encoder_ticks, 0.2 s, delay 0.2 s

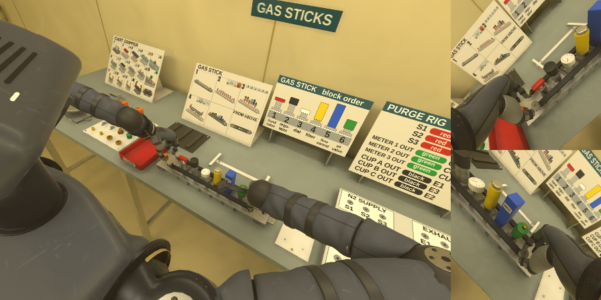R joints 106 55 -125 130 43 -53 78, 462 -173 907, 0 0 -100, 96 27 0, 7, tips 14 31 124, 16 63 125, 6 43 70, -10 41 62, -21 40 56. L joints 110 57 -122 132 51 -58 77, 462 183 945, 0 0 -100, -98 21 0, 16, tips 15 -25 125, 15 -69 126, 6 -44 74, -10 -40 66, -21 -39 60. Torso joints 677. Base. Camera 32 -277 1520, 67 34 -66, 52 -85 8
3257,2672,625,3531,2540,1442,2941,7,14,31,124,16,63,125,6,43,70,-10,41,62,-21,40,56,3305,2701,663,3554,2623,1387,2922,16,15,-25,125,15,-69,126,6,-44,74,-10,-40,66,-21,-39,60,677,0,0,2048

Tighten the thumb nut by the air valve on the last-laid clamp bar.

3184,2526,717,3518,2599,1070,3401,0,21,61,111,21,33,112,6,44,65,-10,42,58,-21,40,53,3305,2698,664,3555,2622,1385,2925,16,15,-25,125,15,-68,125,6,-44,74,-10,-40,66,-21,-39,59,677,0,0,2048
